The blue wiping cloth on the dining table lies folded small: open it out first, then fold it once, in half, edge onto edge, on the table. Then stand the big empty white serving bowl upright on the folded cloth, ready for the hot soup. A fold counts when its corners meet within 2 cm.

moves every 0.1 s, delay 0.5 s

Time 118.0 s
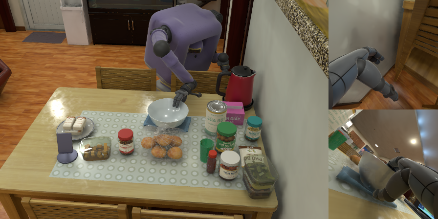C536 R519745596461564434470423443044t517510605i526570606m507570606e496676637 L604782711459584465415479549082t517511604i526408607m507408607e591768809

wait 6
R500496502
R502485506502500498500
R503475510504500497500
R504470512504500497500
R505470511504501497500
R505470511504501496500
R504469511505500496500
R501467511506500496500e485477510
R498464511507500496500e478479511
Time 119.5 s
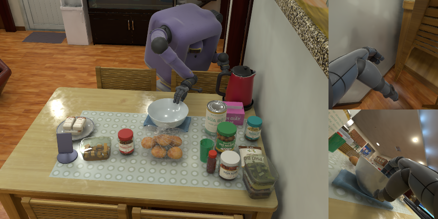C536 R520738598463568436468426440044t517510605i526570606m507570606e493672637 L604782711459584465415479549082t517511604i526408607m507408607e591768809

R495460512509500495500e471479514
R492458511511501493500e470474520
R491456511512500493500e472471525
R492460510511500494500e475475524
R495476507
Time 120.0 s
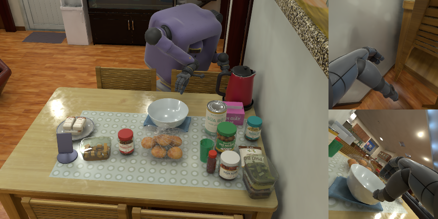C536 R522719605469577444462436433044t517510605i526570606m507570606e482658643 L604782711459584465415479549082t517511604i526408607m507408607e591768809

R498492503501500499500
R500498500500500500500
hold
hold
hold
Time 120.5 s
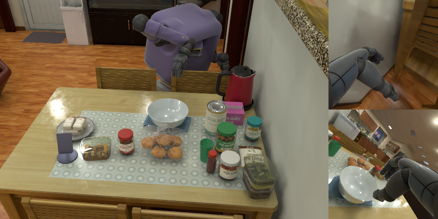C536 R518700610477589460456454423044t517510605i526570606m507570606e467646654 L604782711459584465415480549082t517511604i526408607m507408607e591768809

hold
hold
hold
hold
hold
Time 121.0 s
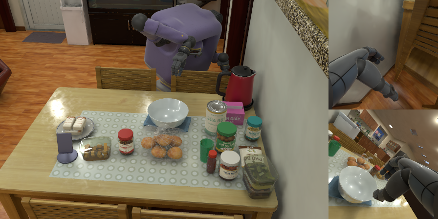C536 R518700610477589460456454423044t517510605i526570606m507570606e467646654 L604782711459584465415479549082t517511604i526408607m507408607e591769808

hold
hold
hold
hold
hold
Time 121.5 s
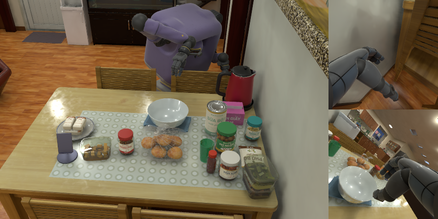C536 R519700610477589460456454423044t517510605i526570606m507570606e467646654 L604782711459584465415479549082t517511604i526408607m507408607e591769808

done
